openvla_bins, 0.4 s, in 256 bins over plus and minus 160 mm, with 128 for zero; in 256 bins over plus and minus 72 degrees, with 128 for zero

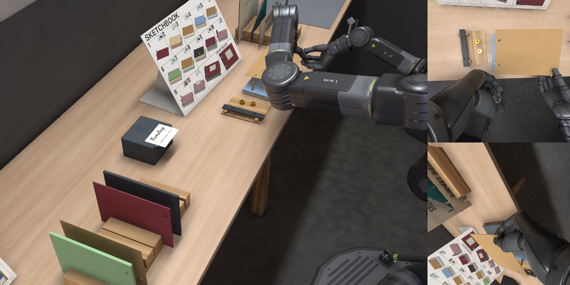R 319 -324 1779, -99 -7 11, 4 60 80, 0, tips 15 43 124, 20 55 125, 4 53 125, -13 49 121, -28 51 109. L 284 -252 1593, 75 31 59, 63 -60 -49, 24, tips 15 -27 124, 21 -66 125, 4 -66 125, -13 -67 122, -27 -69 109. Base. Camera 1016, 0 -75 -66

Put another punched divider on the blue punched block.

124 138 124 128 129 128 0 128 128 128 128 128 128 128 128 128 128 128 128 128 128 128 128 128 128 128 128 128 64 128 128 128 128 128 128 128 128 128 128 128 128 128 128 128 128 128 128
